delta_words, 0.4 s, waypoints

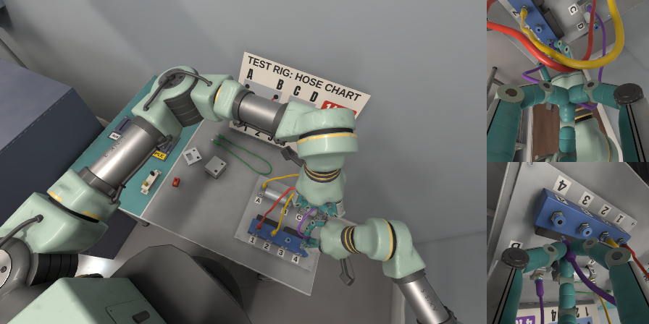R 250 655 101, -31 94 14, -87 -34 36, 8, tips 0 -10 145, 12 5 146, -12 5 146. L 213 471 149, 31 94 -13, 38 0 92, 0, tips 0 8 134, 5 -3 132, -8 -5 134. Base. Camera 765, 8 88 47, 100 -9 0

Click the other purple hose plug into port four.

R right 2 down 4 near 15 tipnear 1 tipright 1 close 8t500510495i483492490m517492490 L left 5 down 4 near 3 tipaway 0t500491493i491505492m513508489 B500500500
